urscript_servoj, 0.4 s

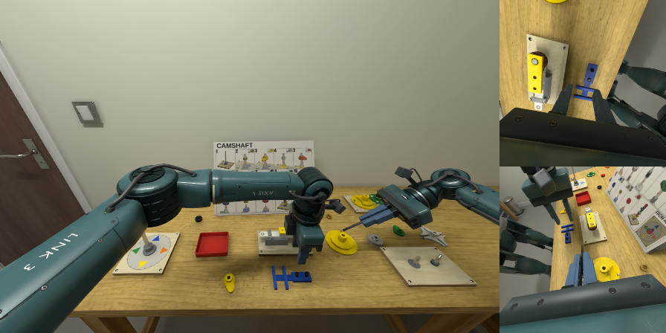R joints 59 70 -56 79 -46 86 -84, 460 -330 964, -1 82 -58, 100 0 -1, 4. L joints 92 -9 -94 74 -87 86 -7, 408 -134 911, 0 0 -100, -100 0 0, 38. Torso joints 355. Base. Camera 121 -1 1312, 89 -1 -46, -1 -100 0
servoj([1.0252, 1.2157, -0.9767, 1.3864, -0.8105, 1.5093, -1.4702]) # right
rq_move(245) # right
servoj([1.6057, -0.1587, -1.6476, 1.2976, -1.5148, 1.5017, -0.1148]) # left
rq_move(167) # left
set_torso([0.355])
set_base([0.000, 0.000, 0.0000])

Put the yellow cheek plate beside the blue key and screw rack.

rq_move(254) # right
servoj([1.6236, -0.2023, -1.6272, 1.1058, -1.4947, 1.5347, -0.2713]) # left
